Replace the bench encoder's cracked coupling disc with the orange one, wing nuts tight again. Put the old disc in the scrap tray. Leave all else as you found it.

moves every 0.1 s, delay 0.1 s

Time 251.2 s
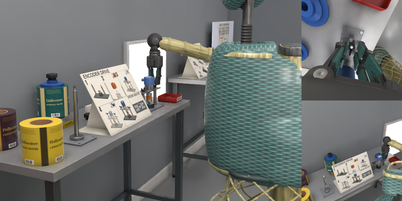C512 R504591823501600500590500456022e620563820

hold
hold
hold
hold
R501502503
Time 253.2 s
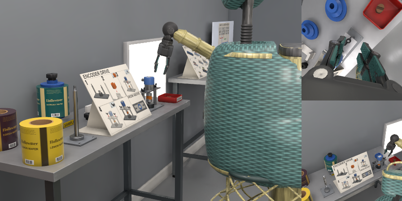C512 R516569821466593517594531517068e632581816

R514488486526463512500e523549484
R508494482528464509500e521544483
R506498479529466507500e520542482
R505500479529470505500e517539483
R504500482527475504500e515532484
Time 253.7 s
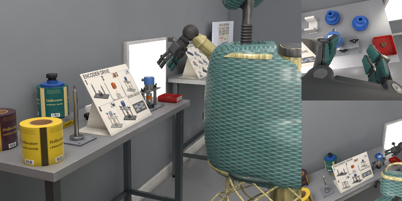C512 R520566811438572530557515581070e643604808

R502500486522481503500e517519486
R501499490516487502500e518506489
R501499493508493501500e512500494
hold
hold
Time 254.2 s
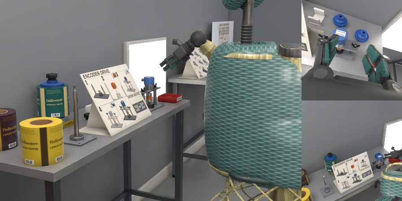C512 R521566807431564533543500590071e650609804

hold
hold
hold
R499499498
R499498497
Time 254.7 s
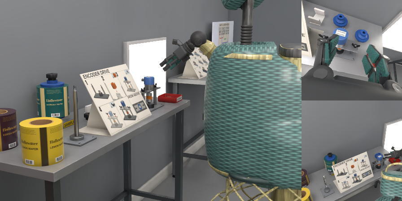C512 R521566807431564533543500590071e650609804

hold
hold
R500499499
hold
hold
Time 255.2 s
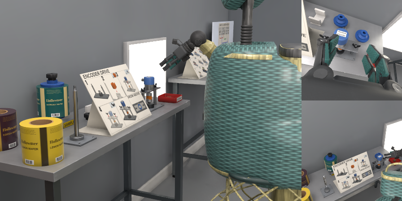C512 R521566807431564533543500590070e649608804

hold
hold
hold
hold
hold
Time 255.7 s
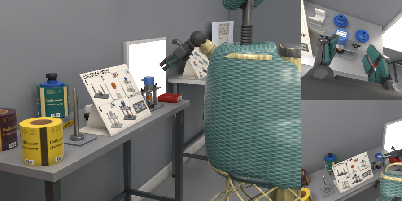C512 R521566807431564533543500590070e649608804

done
